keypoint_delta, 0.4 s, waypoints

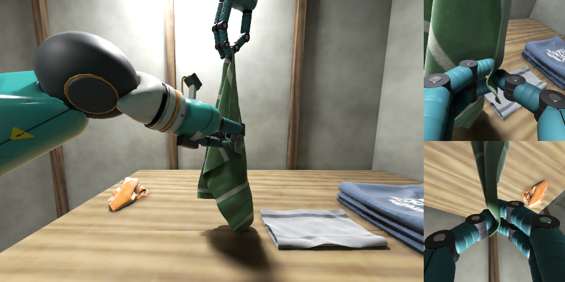R 40 -182 364, -18 94 28, -87 -2 -50, 0, tips 0 -6 146, 12 3 147, -12 5 148. L 42 25 303, 64 29 71, 76 -18 -62, 0, tips 0 6 143, 12 -6 145, -12 -6 144. Base. Head 0 6. Camera 1110, 0 10 99, 100 0 0

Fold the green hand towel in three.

R538517513437487493438476493t500515493i500488494m500486494 L484495515500517490501515491t500493497i500505497m500504498 B500500500 E500501
